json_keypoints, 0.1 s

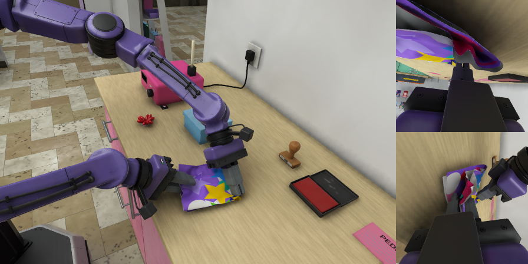R 633 163 23, 64 55 -54, 42 35 84, 16. L 757 192 20, 52 -43 -74, 64 77 0, 3. Camera 759 -252 517, -20 77 -60, 95 30 7
{"right": {"points": [556.4, 97.2, 88.1, 625.2, 156.7, 7.9, 640.1, 169.1, 37.7]}, "left": {"points": [694.9, 243.9, 108.8, 764.4, 201.0, 20.2, 749.8, 183.3, 20.2]}}

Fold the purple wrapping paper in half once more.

{"right": {"points": [546.7, 88.7, 90.4, 614.2, 147.6, 8.4, 630.0, 160.7, 39.2]}, "left": {"points": [696.5, 243.1, 103.6, 766.8, 201.8, 14.4, 749.7, 181.4, 14.5]}}
